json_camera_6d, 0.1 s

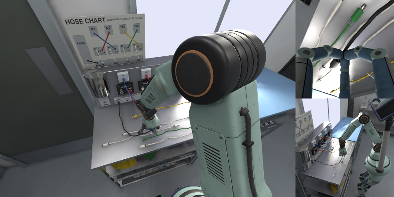R 29 189 690, 14 66 74, -42 -64 65, 1, tips 0 -13 133, 7 3 133, -4 3 133. Base. Head -15 45. Camera 696, 0 -71 -71
{"arm": {"position": [0.029, 0.189, 0.690], "rotation": [-0.899, 0.396, -0.188, -0.416, -0.636, 0.649], "gripper": 0.001, "thumb": [0.000, -0.013, 0.133], "index": [0.007, 0.003, 0.133], "middle": [-0.004, 0.003, 0.133]}, "base": [0.000, 0.000, 0.000], "head": [-0.262, 0.784]}

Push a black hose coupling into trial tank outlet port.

{"arm": {"position": [-0.027, 0.202, 0.675], "rotation": [-0.833, 0.484, -0.266, -0.536, -0.589, 0.606], "gripper": 0.000, "thumb": [0.000, -0.006, 0.129], "index": [-0.002, -0.001, 0.126], "middle": [0.005, -0.003, 0.125]}, "base": [0.000, 0.000, 0.000], "head": [-0.264, 0.784]}
